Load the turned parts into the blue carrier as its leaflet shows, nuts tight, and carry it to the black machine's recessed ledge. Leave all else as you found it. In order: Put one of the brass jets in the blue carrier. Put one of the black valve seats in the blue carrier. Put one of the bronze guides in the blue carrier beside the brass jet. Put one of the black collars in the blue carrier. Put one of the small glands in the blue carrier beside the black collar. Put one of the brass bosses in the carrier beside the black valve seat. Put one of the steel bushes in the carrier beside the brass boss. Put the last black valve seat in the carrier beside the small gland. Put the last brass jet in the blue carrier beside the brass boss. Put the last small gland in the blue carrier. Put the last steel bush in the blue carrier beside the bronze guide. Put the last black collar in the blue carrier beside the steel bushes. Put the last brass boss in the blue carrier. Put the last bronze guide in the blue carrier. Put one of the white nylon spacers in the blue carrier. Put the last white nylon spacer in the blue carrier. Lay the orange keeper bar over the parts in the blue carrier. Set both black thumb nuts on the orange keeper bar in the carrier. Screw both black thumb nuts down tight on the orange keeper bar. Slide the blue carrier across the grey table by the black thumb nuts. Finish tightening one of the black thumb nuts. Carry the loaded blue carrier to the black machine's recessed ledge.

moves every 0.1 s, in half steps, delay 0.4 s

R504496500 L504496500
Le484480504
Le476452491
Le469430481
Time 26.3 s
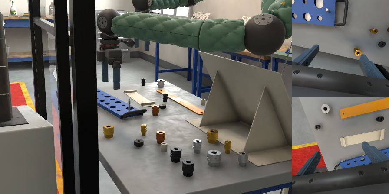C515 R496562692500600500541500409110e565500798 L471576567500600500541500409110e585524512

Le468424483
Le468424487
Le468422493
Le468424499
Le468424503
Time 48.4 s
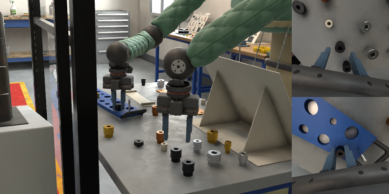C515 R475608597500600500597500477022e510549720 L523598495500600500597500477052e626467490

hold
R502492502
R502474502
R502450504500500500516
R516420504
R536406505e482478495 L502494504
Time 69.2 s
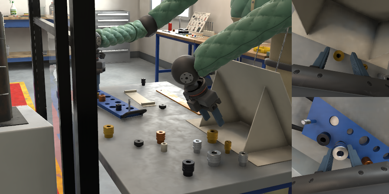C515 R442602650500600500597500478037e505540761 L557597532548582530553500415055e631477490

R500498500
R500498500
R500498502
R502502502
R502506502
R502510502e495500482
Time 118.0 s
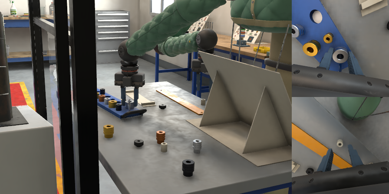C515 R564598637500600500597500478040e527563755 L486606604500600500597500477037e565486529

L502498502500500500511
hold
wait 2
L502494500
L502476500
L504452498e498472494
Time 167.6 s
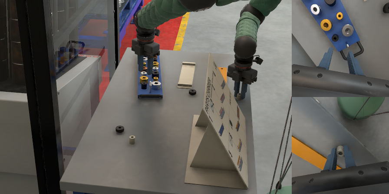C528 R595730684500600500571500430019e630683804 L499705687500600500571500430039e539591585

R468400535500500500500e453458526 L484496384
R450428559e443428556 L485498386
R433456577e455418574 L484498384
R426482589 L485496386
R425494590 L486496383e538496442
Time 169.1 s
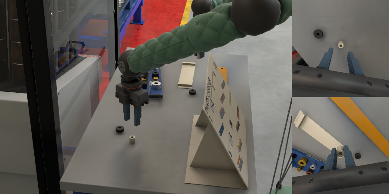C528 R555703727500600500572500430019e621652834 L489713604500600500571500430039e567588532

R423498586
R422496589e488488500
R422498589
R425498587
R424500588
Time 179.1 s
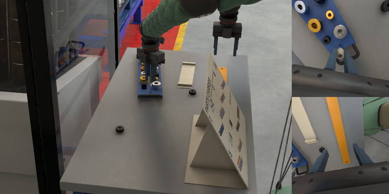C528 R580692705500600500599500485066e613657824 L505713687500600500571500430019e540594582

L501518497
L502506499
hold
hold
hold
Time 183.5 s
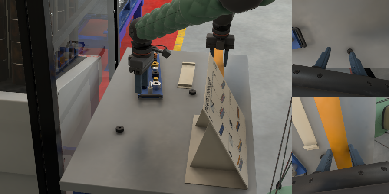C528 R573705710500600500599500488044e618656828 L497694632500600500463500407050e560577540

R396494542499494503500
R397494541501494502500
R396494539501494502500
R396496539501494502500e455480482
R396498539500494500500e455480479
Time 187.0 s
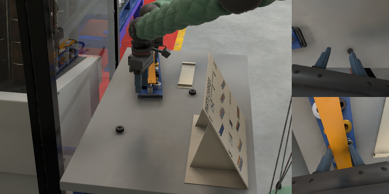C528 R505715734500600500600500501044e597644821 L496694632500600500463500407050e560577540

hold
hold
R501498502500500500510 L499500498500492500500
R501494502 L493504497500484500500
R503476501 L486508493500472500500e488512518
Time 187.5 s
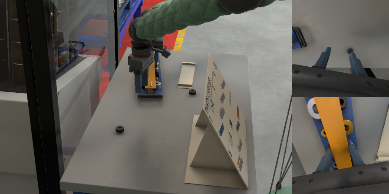C528 R505720734500600500600500501044e598646820 L496694632500600500463500407050e560577540

R509454496500502500496 L479508490500464500500e485514521
R526434481500512500500 L476510489500460500500e485514521
R546430461500522500500 L478510488500460500500
R566450443500532500500 L481512489500460500500
R576472434500538500500 L478510488498460501500
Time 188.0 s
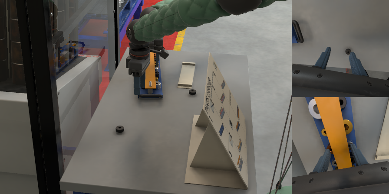C528 R505717734500600500600500501054e598646820 L494696631500600500476500403050e560578541

R582490428499542498500 L476514489498460501500
R582496428499542498500e504540469 L476514489500460500500
R580500429500540500500 L479514490501460502500
R582500428500540500500 L481516489500460500500
R583502427500540500500 L482516490498460501500e483518528
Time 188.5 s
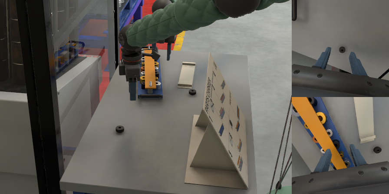C528 R519705722499600500597500476050e599646820 L488699627500600500512500401050e558580542

R581508430499540498500 L482516490498460501500e483518528
R569526438499534498500 L484518494501460502500e486520523
R558544450502528499500 L485524491500460500500
R534546471500516500500 L486528493500466500500
R515538490 L487534494498474501500
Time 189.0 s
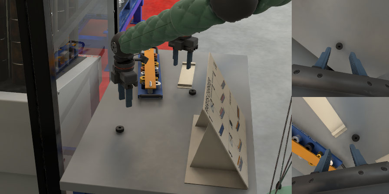C528 R539706703499600500582500443050e603658813 L482704624500600500546500411050e557584544

R504522502 L493538497498484501500
L496530501
L503518501
hold
hold
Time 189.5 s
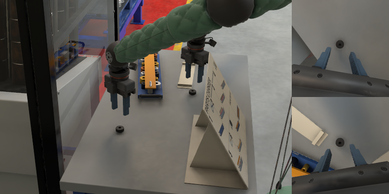C528 R549716694500600500571500430050e608668806 L477712622500600500570500429050e555588548

R503496501
R503500501 L501498502
R501516502 L501514502
R501534502 L501532502
R501550502 L503550501
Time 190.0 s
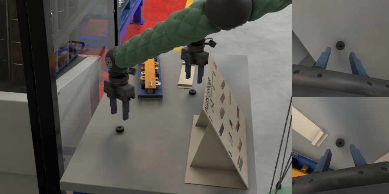C528 R549716694500600500571500430050e608668806 L477716622500600500571500430050e555591549

R503556501 L503556501
R504546502 L503546501
R503530501 L504530502
R501516502 L503512501501500502500
R503508501500500500467 L503506501501500502467
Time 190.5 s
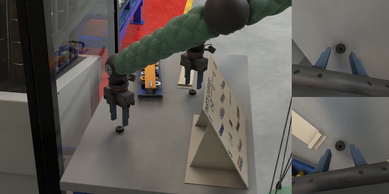C528 R549724694500600500571500430050e610670805 L477724622500600500571499430050e554595551

hold
hold
hold
hold
hold
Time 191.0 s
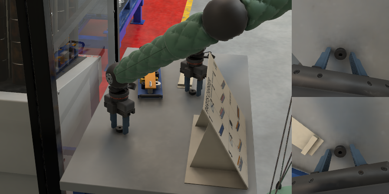C528 R549731694500600500571500430050e612672804 L477731622500600500571500430049e554600553

R501494502 L503492501
R503474501 L503476501e492494513
R504450502500498500500 L504454502500496500500
R501418504500484500500 L504428502500482500500
R498396511500466500500e454450521 L505414504499464498500
R486392530500446500500e449430538 L507414510499438498500
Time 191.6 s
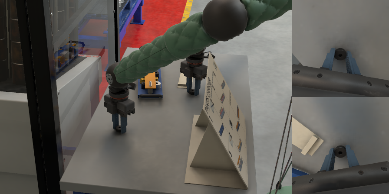C528 R549731694500600500571500430029e611672804 L477731622500600500571500430029e554600553

R475408557500432500500e458418553 L509422518499416498500
R461442583500426500500 L515436533500408500500
R453472600500426500500 L522448548500404500500
R451492608500426500500 L529466560500404500500e481494529
R449494609500426500500 L531480566500404500500
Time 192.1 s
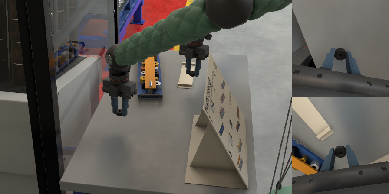C528 R547709698500600500588500453029e604662810 L478713623500600500590500457029e555590548

R448496608500426500500 L532490567500406500500
R450496607500426500500 L531494566500406500500
R449496609500424500500 L533496569500402500500e474510548
R449496609500422500500 L533496569500402500500
R448498608501424502500 L532496567500404500500
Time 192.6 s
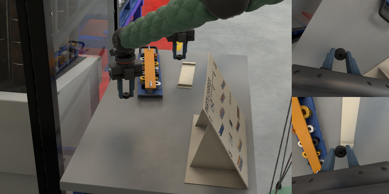C528 R534703723500600500599500517029e603643828 L483703636500600500592500539029e553584550

R450498607499424503500 L532498567500404500500
R451496608500424500500 L532498567500404500500
R450498607500424500500 L535498568500404500500e477520553
R450500602501426502500 L533496565500404500500e477516556
R453506597501428502500 L531496566500404500500e478518555
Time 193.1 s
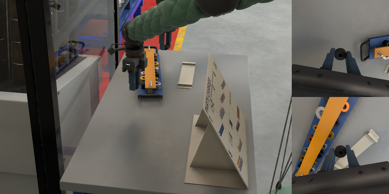C528 R520703751500600500566500575029e607629840 L490703654500600500531500595029e549585558

R465516578501444502500 L531498566500402500500e480524554
R476526551500464500500 L534500566500404500500e481528555
R488528525500482500500 L532506563500404500500e484534553
R495522508 L530512557500410500500e486536555
R502512499501498502500 L523520542500434500500
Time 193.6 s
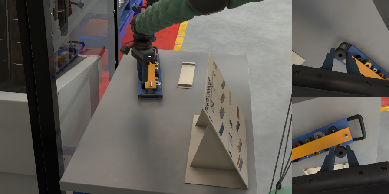C528 R507705777500600500507500600029e610620846 L498703671500600500449500586029e545588568

L517522530501460502500
L510524515501480502500
L506522506
L502512499
hold
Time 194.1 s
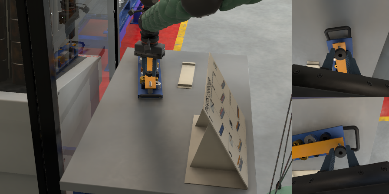C528 R505711783500600500495500600029e610620846 L504707686500600499405500532029e541593578

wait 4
R501496494 L501498494
hold
L501498494
hold
hold
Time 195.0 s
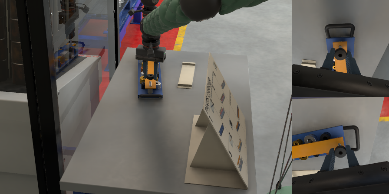C528 R505711783500600500496500600029e610621846 L505711688500600500404500526029e541597580

L503498498
L503502498
L503506498
L503508498
L503512498
L503518498
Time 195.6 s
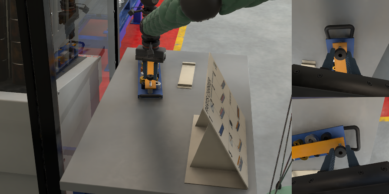C528 R505711782500600500496500600029e610621846 L505711687500600500404500526029e541597580

L503520498
L502516499
L502508499
hold
hold
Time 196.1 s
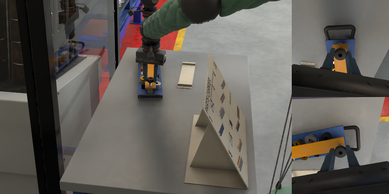C528 R505711782500600500496500600029e610621846 L505714687500600500404500526029e541599581

R501498497
R498498497
R498500497
hold
R503502498
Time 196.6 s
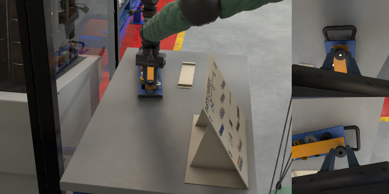C528 R505711782500600500496500600029e610621846 L505717687500600500404500526029e541600581

R503506498
R502512499
R502516499
R503520498
R503518498
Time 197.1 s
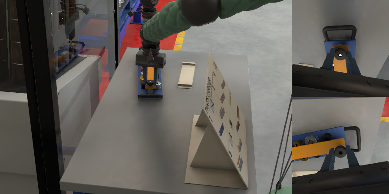C528 R504712782500600500496500600029e609621845 L505717687500600500404500526029e541600581

hold
hold
hold
R503500498500542500500 L503500498500542500500e495500518
R503500498500586500500 L503500498500586500500
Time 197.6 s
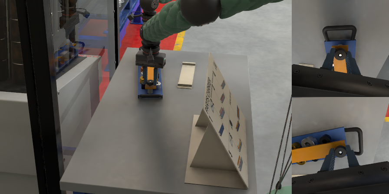C528 R504717782500600500496500600029e609623844 L505717687500600500404500526029e541600581

R503498498502608499500e492522484 L503500498500610500500
R503498498500608500500 L503500498500610500500
R503498498500610500500 L503500498500614500500e493494522
R502498496499610498500 L503500498500614500500
R502498496499608498500 L503498498500610500500
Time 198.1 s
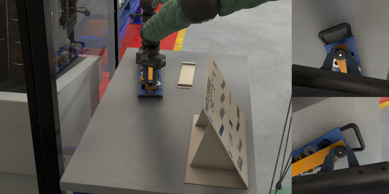C528 R504717782500600500533500594029e610625844 L505717687500600500420500560029e541599582

R502498496500610500500e492526481 L503498498499610498500e494494523
R502498496500610500500 L503498498499612498500
R502498496500612500500 L503498498500614500500
R501498494500612500500 L503498498500614500500e494498520
R499498496500608500500 L503498498500610500500
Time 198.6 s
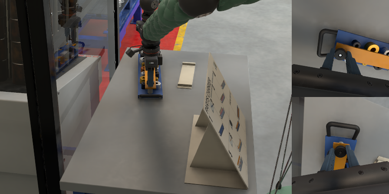C528 R504717782500600500596500528029e612630843 L505717687500600500505500600029e540595584

R499498496500610500500 L503498498500612500500
R499498496500608500500e493528478 L503498498500610500500e494500520
R499498496500610500500 L503498498500612500500
R498498497498612501500 L503498498500612500500
R498498497498610501500 L503498498500612500500e496500517
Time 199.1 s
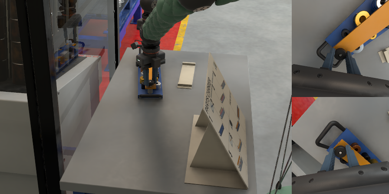C528 R505717782500600500577500436029e614636842 L505717687500600500586500550029e538591586

R498498497500608500500 L503498498500610500500
R499498498500608500500 L503498498500608500500
R497498499501612502500e496534476 L503498498500612500500e496502519
R497498499501612502500 L503498498500612500500
R497498499501612502500 L503498498500612500500
